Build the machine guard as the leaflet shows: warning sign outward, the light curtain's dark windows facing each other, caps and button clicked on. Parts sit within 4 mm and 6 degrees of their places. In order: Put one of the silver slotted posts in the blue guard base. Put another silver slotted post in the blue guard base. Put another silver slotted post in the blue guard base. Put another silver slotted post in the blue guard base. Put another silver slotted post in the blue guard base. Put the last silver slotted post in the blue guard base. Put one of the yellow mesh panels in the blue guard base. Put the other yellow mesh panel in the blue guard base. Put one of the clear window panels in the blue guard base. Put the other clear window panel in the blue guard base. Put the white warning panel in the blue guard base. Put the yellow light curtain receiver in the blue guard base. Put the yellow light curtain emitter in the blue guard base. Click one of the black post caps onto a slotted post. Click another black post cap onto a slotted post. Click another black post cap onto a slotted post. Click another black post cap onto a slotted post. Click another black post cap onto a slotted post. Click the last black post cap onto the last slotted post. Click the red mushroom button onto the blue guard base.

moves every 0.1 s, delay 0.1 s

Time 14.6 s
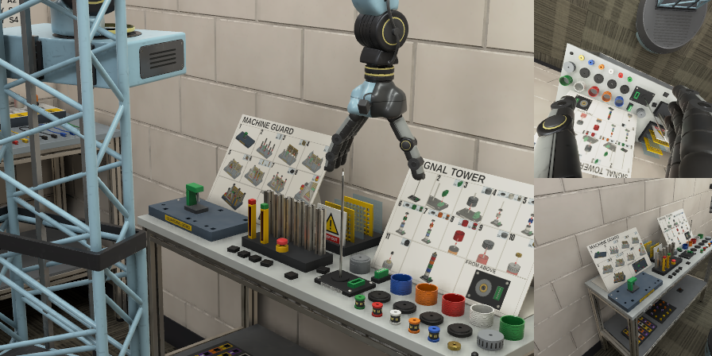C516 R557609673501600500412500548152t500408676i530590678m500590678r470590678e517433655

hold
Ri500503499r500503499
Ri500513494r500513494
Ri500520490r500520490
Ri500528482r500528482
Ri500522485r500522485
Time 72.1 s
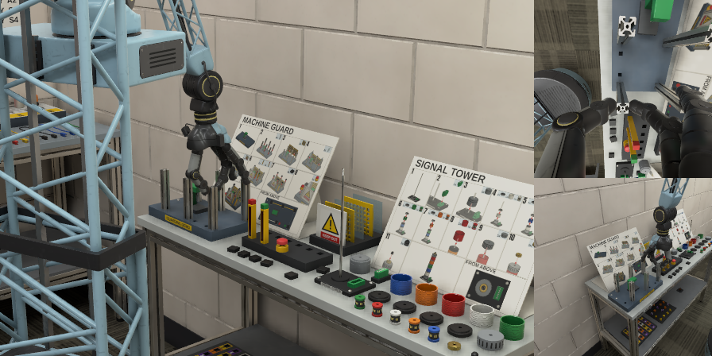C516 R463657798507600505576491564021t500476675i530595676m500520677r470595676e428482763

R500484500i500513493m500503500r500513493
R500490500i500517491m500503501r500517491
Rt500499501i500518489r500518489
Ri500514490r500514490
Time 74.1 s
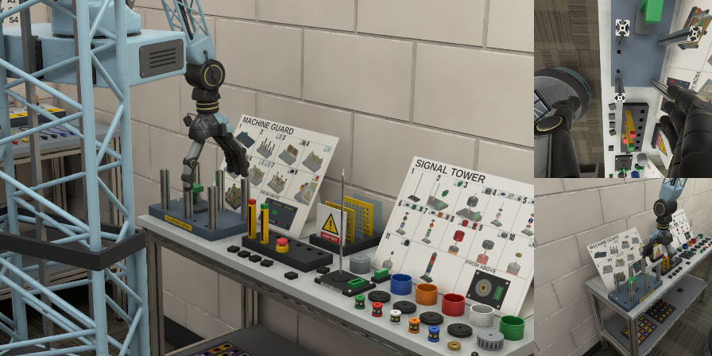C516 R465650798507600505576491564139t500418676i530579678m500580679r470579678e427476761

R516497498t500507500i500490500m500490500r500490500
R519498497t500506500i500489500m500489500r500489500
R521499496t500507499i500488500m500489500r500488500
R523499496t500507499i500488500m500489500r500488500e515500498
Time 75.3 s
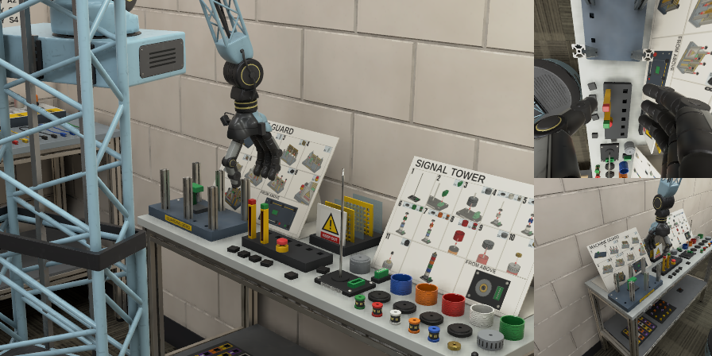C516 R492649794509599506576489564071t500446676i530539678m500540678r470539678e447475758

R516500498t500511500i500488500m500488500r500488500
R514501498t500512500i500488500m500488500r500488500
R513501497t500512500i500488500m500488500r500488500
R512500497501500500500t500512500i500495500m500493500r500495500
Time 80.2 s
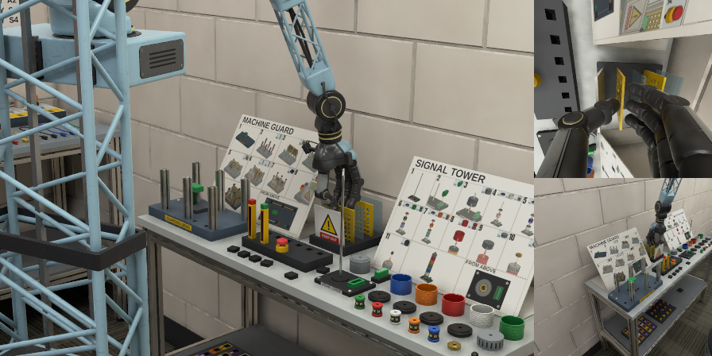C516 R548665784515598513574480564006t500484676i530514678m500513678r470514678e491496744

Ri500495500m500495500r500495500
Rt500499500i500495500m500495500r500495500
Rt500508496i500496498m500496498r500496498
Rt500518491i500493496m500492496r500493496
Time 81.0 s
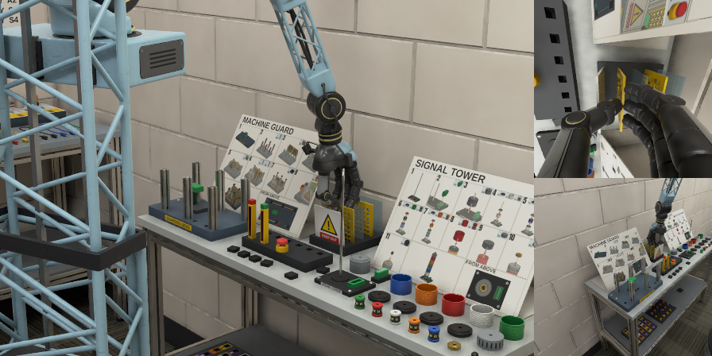C516 R548664783515598514574480564000t500488675i530509677m500509678r470509677e491495744

R499465501
R497456504m500488495
R492453506e477462503
R483452513e468463507
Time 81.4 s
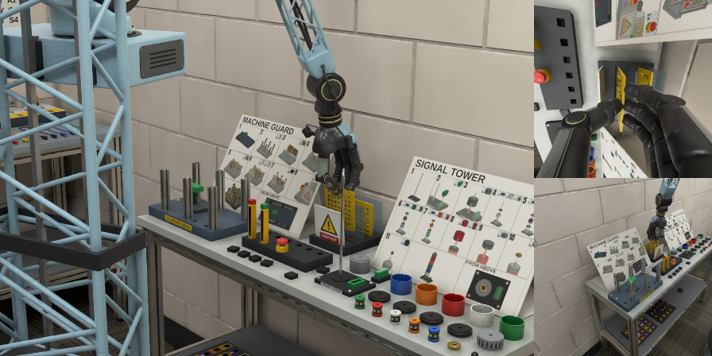C516 R548651784516598514574479563000t500488675i530509677m500509678r470509677e488483743

R474454519e459465510
R463459527
R455465532
R450472537
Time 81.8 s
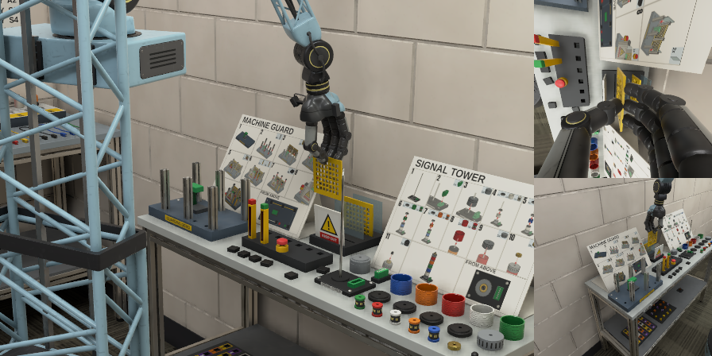C516 R538632791515598514574479564000t500488675i530509677m500509678r470509677e474468746

R448478539499500501500
R447483538498500501500
R448486538
R447490539e446506514
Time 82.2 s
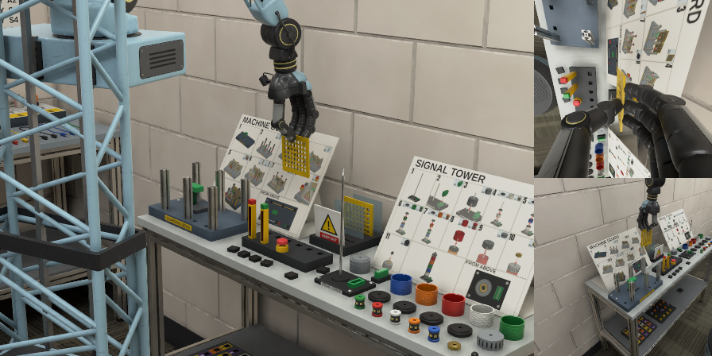C516 R516622806514598513575481564000t500488675i530509677m500509678r470509677e451463753

R448493538499500501500e449510512
R448496538
R448498538
R448499538
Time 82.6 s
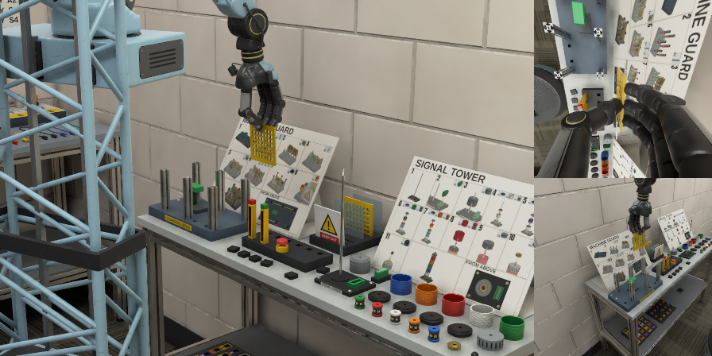C516 R494619823513598512575482564000t500488675i530509677m500509678r470509677e430467758

R447501537500500501500
R450502537
R453504534e467523506
R460505529500500500500
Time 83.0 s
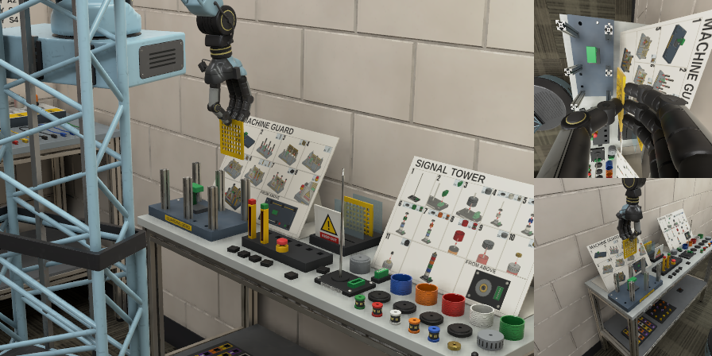C516 R470619840512599511575483564000t500488675i530509677m500509678r470509677e411476761

R468506522
R480507515
R489507509
R495509503
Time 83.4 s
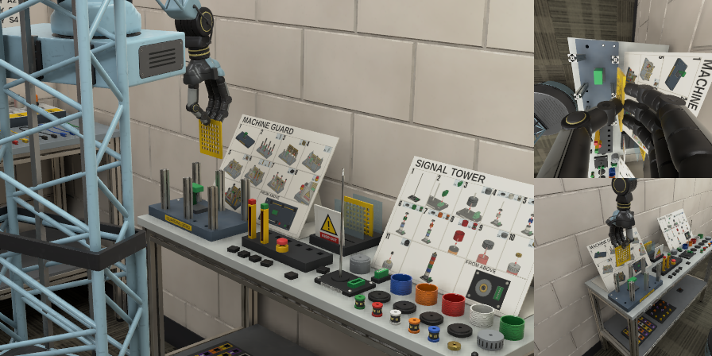C516 R458621849513599511575483564000t500488675i530509677m500509678r470509677e405482762

R497508501
R500505500
hold
hold
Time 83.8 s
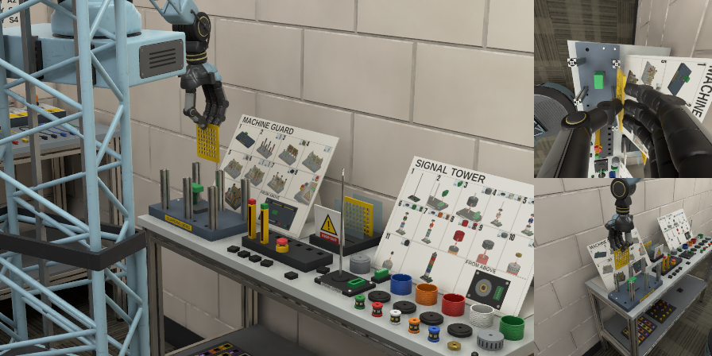C516 R457625850513599511575483564000t500488675i530509677m500509678r470509677e405485762

hold
R500504500499500501500
R500509500498499502500
R501513500
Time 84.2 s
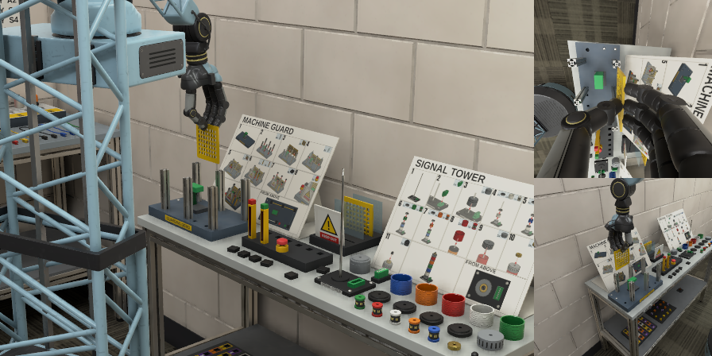C516 R457626850512599510575484564000t500488675i530509677m500509678r470509677e405485763

R500512500
R499510500
R499508500
R500506499
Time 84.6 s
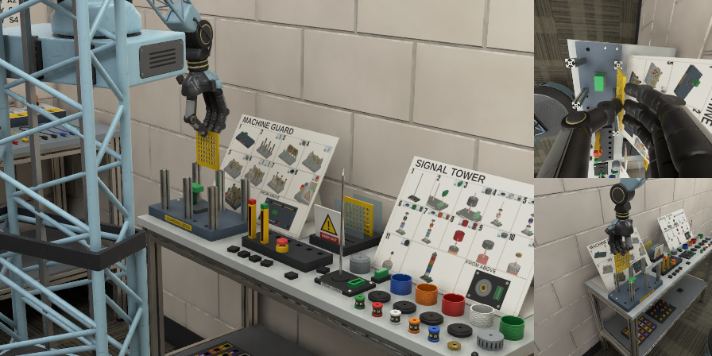C516 R457631850511599509575486565000t500488675i530509677m500509678r470509677e407490764

hold
R500499500
hold
R501500500
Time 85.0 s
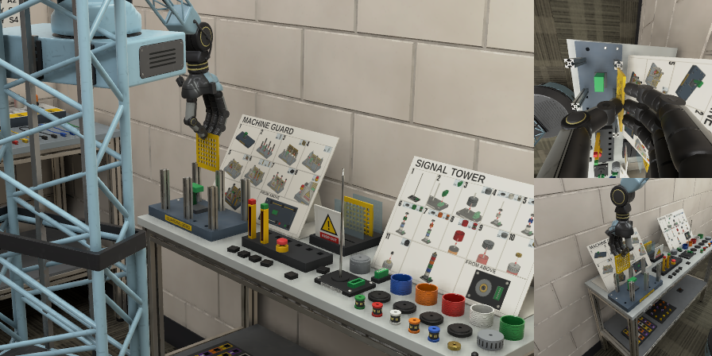C516 R457632850511599510575486565000t500488675i530509677m500509678r470509677e407490764

R501505500
R500510499
R500517500
R500522500
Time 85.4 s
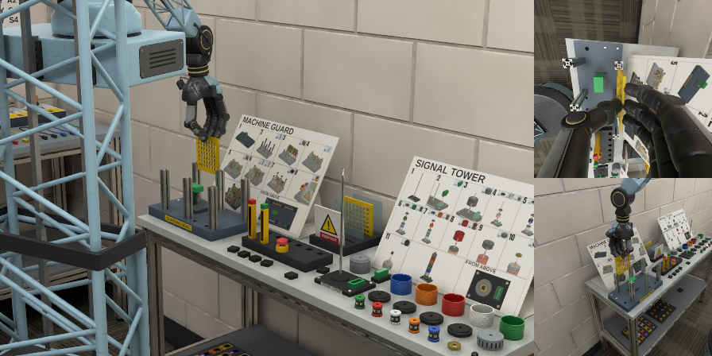C516 R457635850511599509575486565000t500488675i530509677m500509678r470509677e408492764

R500528499
R500530500
R500531500e502527503
R501531499
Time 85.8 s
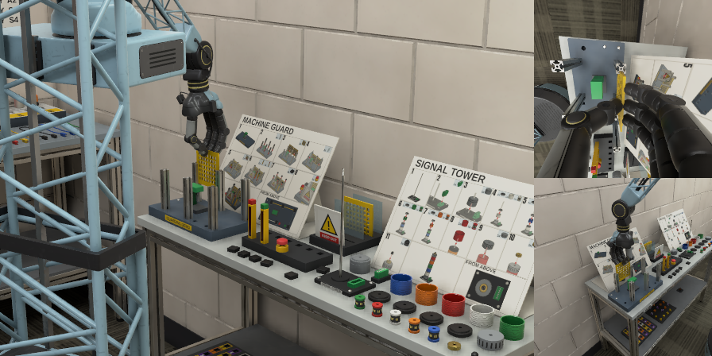C516 R457648850511599509575486565000t500488675i530509677m500509678r470509677e409503766

R500528499
R500524500
R500518500
R500513499
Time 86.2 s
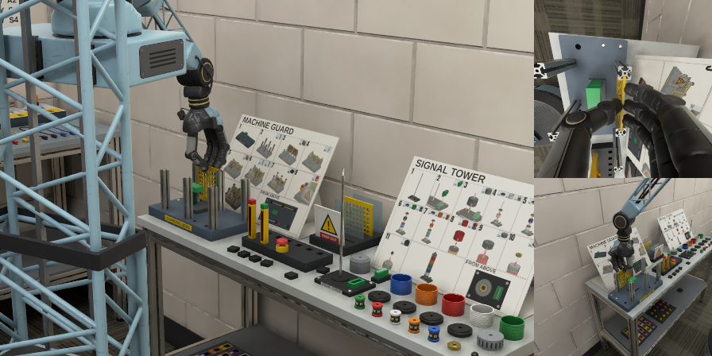C516 R457658850511599509575486565000t500488675i530509677m500509678r470509677e411511767

hold
R500502499
hold
hold
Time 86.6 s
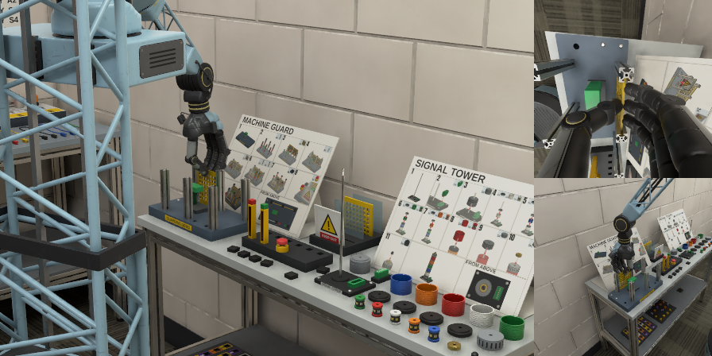C516 R457660850511599510575486565000t500488675i530510678m500509678r470509678e411513767

Rt500517492i500491497m500490496r500492497
R500500500t500506498i500497499m500497499r500497499
Rt500499500i500501500m500501500r500501500
hold
R500500499t500499500m500501500r500501500
R500499499i500501500
R500496500t500497500i500503500m500503500r500503500
R500493500t500496499i500505499m500504499r500504499
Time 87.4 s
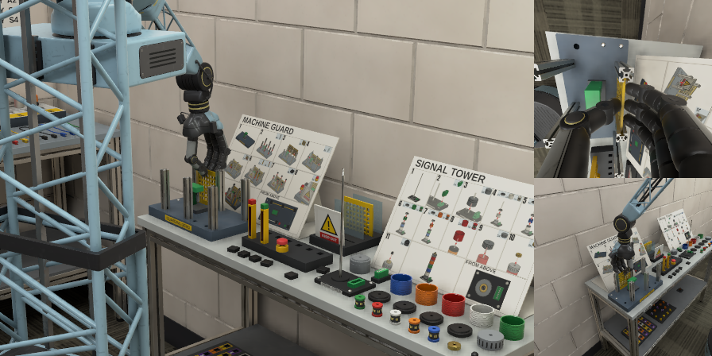C516 R457659850511599510575486565002t500486675i530512678m500511678r470511678e411513767

R500487500t500496499i500503499
R501482499t500498500i500503500m500504500r500503500
R503479497t500499501i500502501r500503501
R507480491t500499501
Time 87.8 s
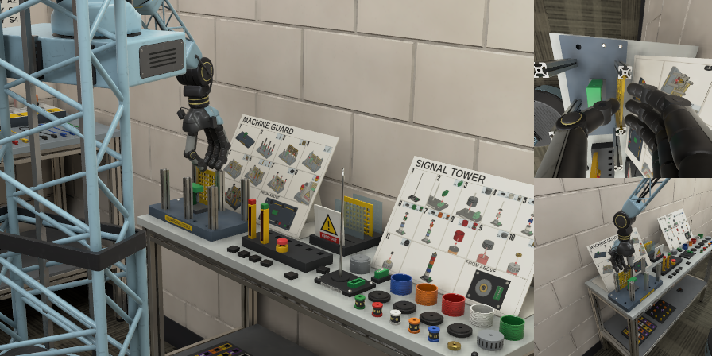C516 R457654849511599510575485565010t500482675i530515677m500515677r470515677e411506766

R514481483
R521482474
R530484465e513467496
R537486459e519467495
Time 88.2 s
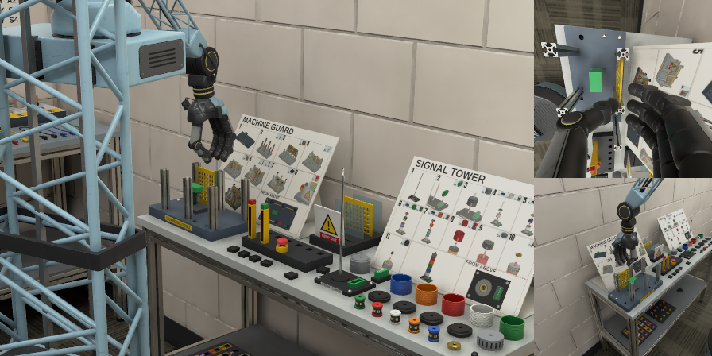C516 R462647843511599510575485565012t500481676i530516678m500517678r470517678e413497766

R542488456500501499500e530466494
R545488457e537468493
R548490459e540474492
R549492462500500500500e543479491
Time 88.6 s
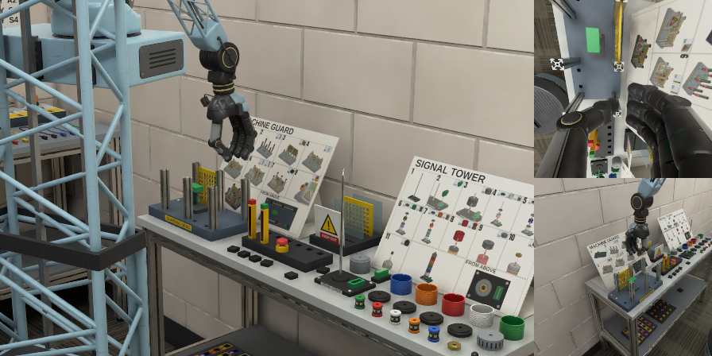C516 R481641823512599511575484564012t500481676i530516678m500517678r470517678e429480762

R550494466501500499500
R552496468
R554497471500500499500
R555500474500500499500
